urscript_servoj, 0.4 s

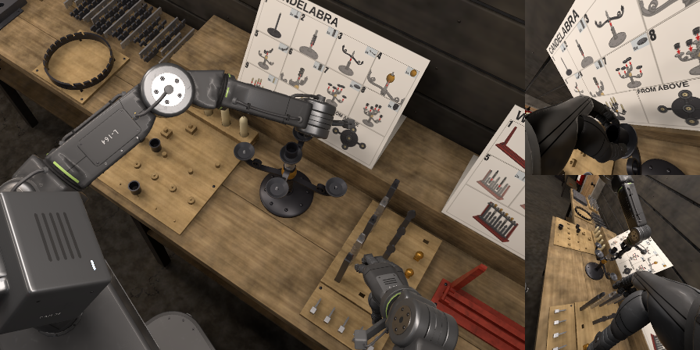R joints -40 118 44 110 130 -51 -35, 472 -228 323, 0 0 -100, 44 90 0, 81, tips 13 -10 103, 18 89 104, 3 89 105, -11 90 102, -24 88 86. L joints 104 11 -127 62 83 -80 113, 658 165 201, 0 0 -100, -46 -89 0, 26, tips 13 -19 105, 20 -57 105, 5 -58 105, -8 -34 56, -18 -32 50. Torso joints 785. Base. Camera 188 -290 1190, 28 37 -89, 80 -59 1
servoj([-0.6969, 2.0535, 0.7629, 1.9196, 2.2659, -0.8896, -0.6033]) # right
rq_move(0) # right
set_thumb([0.013, -0.010, 0.103]) # right
set_index([0.018, 0.089, 0.104]) # right
set_middle([0.003, 0.089, 0.105]) # right
set_ring([-0.011, 0.090, 0.102]) # right
set_little([-0.024, 0.088, 0.086]) # right
servoj([1.8127, 0.1968, -2.2094, 1.0780, 1.4557, -1.3960, 1.9691]) # left
rq_move(172) # left
set_thumb([0.013, -0.019, 0.105]) # left
set_index([0.020, -0.057, 0.105]) # left
set_middle([0.005, -0.058, 0.105]) # left
set_ring([-0.008, -0.034, 0.056]) # left
set_little([-0.018, -0.032, 0.050]) # left
set_torso([0.785])
set_base([0.000, 0.000, 0.0000])

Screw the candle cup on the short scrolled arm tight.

servoj([-0.6960, 2.0552, 0.7639, 1.9199, 2.2672, -0.8897, -0.6015]) # right
servoj([1.8783, 0.4480, -2.1946, 1.4096, 1.2442, -0.9766, 1.4836]) # left
rq_move(234) # left
set_thumb([0.016, -0.051, 0.092]) # left
set_index([0.018, -0.042, 0.100]) # left
set_middle([0.005, -0.044, 0.099]) # left
set_ring([-0.008, -0.034, 0.053]) # left
set_little([-0.018, -0.032, 0.048]) # left
set_base([0.000, 0.000, -0.0002])
